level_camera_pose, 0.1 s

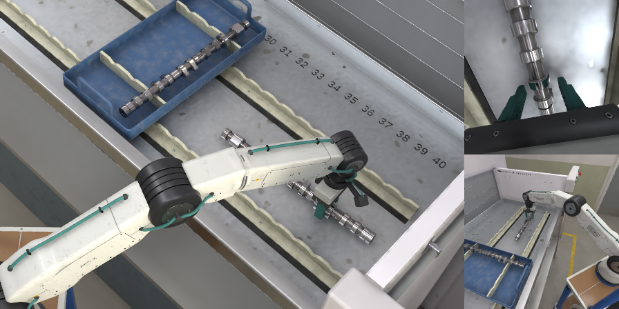R 377 1609 1002, 0 100 0, -63 0 -77, 56. Camera 1632, 7 81 58, 100 -9 0
R594902501500600500437500423056

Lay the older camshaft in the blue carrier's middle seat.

R594902500
